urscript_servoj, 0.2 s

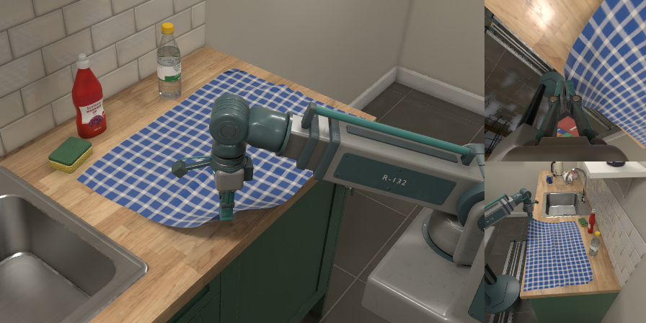R joints -34 104 15 18 0 -103 -14, 448 270 266, 1 0 -100, 74 -67 0, 2. Torso joints 625. Base. Camera -102 983 1124, 46 -63 -63, -79 -61 4
servoj([-0.5965, 1.8126, 0.015, 0.018, -0.0018, -1.8058, -0.2360])
rq_move(250)
set_torso([0.625])
set_base([0.000, 0.000, 0.0000])

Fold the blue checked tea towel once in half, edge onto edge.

servoj([-0.5140, 1.9292, 0.025, 0.028, -0.0019, -1.9224, -0.2489])
rq_move(255)
